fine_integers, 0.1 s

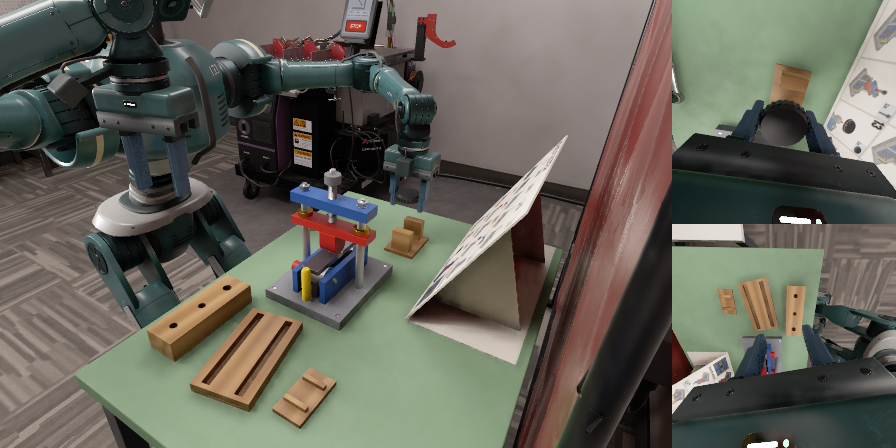R 364 -268 300, 0 0 -100, -97 -24 0, 50. L 510 228 108, 0 0 -100, 100 -2 0, 55. Base. Camera 827 -572 522, -47 74 -49, 84 54 1
36444,-26815,30047,-24696,19353,-5,5013,51024,22839,10806,22410,21992,20,5545,0,0,0

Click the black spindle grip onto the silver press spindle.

36436,-26831,30047,-24694,19352,-5,5013,50788,22073,12002,22509,21899,14,4553,7,4,1
